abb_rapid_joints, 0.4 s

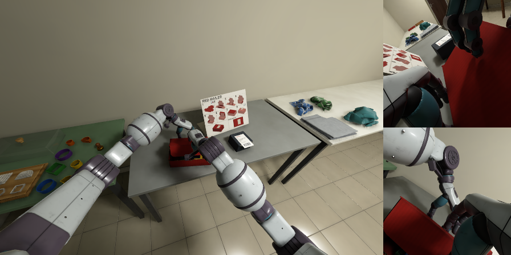R joints 31 20 -35 121 3 -71 29, 642 -10 941, 31 9 -95, 91 25 33, 56, tips 21 20 153, 30 96 154, 6 96 154. L joints 64 20 -47 67 75 -73 -52, 784 40 856, -4 -1 -100, -19 98 0, 47, tips 21 -24 153, 30 -92 155, 6 -92 155. Torso joints 534. Base. Head 0 42. Camera 155 0 1518, 74 0 -67, 0 -100 0
T_ROB_R: MoveAbsJ [31.0,20.2,-34.6,121.1,2.6,-70.9,28.7], vmax, fine, tool0;
T_ROB_R: g_MoveTo 55.8;
T_ROB_R: Set_thumb [21.2,19.6,153.0];
T_ROB_R: Set_index [30.3,95.9,154.4];
T_ROB_R: Set_middle [5.8,95.7,154.3];
T_ROB_L: MoveAbsJ [63.7,20.5,-46.7,66.8,75.4,-72.6,-52.4], vmax, fine, tool0;
T_ROB_L: g_MoveTo 47.1;
T_ROB_L: Set_thumb [20.7,-24.3,153.4];
T_ROB_L: Set_index [29.8,-91.8,154.6];
T_ROB_L: Set_middle [5.8,-91.7,154.7];
Set_torso [534.0];
Set_base [0.0,0.0,0.0];
Set_head [-0.1,42.1];

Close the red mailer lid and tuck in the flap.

T_ROB_R: MoveAbsJ [30.2,20.4,-34.5,121.1,1.8,-69.1,29.0], vmax, fine, tool0;
T_ROB_R: g_MoveTo 40.4;
T_ROB_R: Set_thumb [22.1,24.8,152.7];
T_ROB_L: MoveAbsJ [63.6,20.5,-46.7,66.9,75.4,-72.6,-52.3], vmax, fine, tool0;
T_ROB_L: Set_thumb [22.9,-24.2,152.3];
T_ROB_L: Set_index [30.0,-91.0,154.4];
T_ROB_L: Set_middle [5.8,-92.3,154.7];
Set_base [0.0,0.1,0.0];
